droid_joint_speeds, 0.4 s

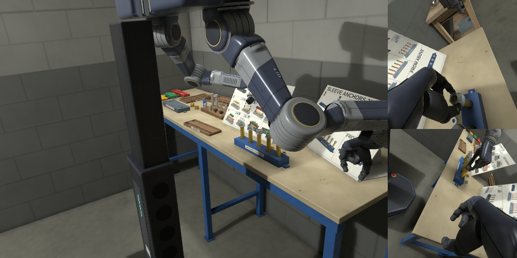R joints 84 50 -80 67 86 -90 -102, 376 -406 143, 0 0 -100, 14 99 0, 23, tips 16 20 124, 15 73 125, 7 43 74, -10 41 66, -21 39 60. L joints 28 46 -94 82 55 -46 -15, 433 -45 125, 0 1 -100, -35 94 1, 10, tips 15 -29 124, 16 -63 125, 7 -45 63, -10 -42 56, -22 -42 51. Torso joints 808. Base. Camera -358 -833 595, 42 83 -35, 87 -48 -8

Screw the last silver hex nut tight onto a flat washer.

[0.00, 0.00, 0.00, 0.00, 0.00, 0.00, 0.00, 0.76, 0.000, 0.000, 0.000, 0.000, 0.000, 0.000, 0.000, 0.000, 0.000, 0.000, 0.000, 0.000, 0.000, 0.000, 0.000, -0.51, 0.29, 0.29, -0.79, 1.44, -0.66, -2.33, 1.00, 0.000, 0.000, 0.000, 0.000, 0.000, 0.000, 0.000, 0.000, 0.000, -0.001, -0.002, -0.002, 0.000, 0.000, 0.000, 0.000, 0.000, 0.000, 0.000]
